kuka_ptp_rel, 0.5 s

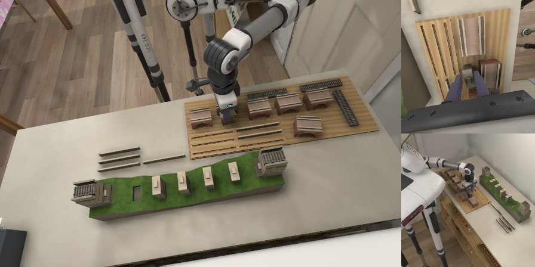R joints -52 96 82 130 81 92 29, 595 -87 77, 1 0 -100, -95 31 -1, 28. Torso joints 581. Base. Camera 932 -302 670, -46 16 -87, 52 85 -12

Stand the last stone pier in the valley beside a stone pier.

PTP_REL {A1 -0.02, A2 -0.87, A3 2.02, A4 0.34, A5 1.97, A6 -1.00, A7 -0.10}
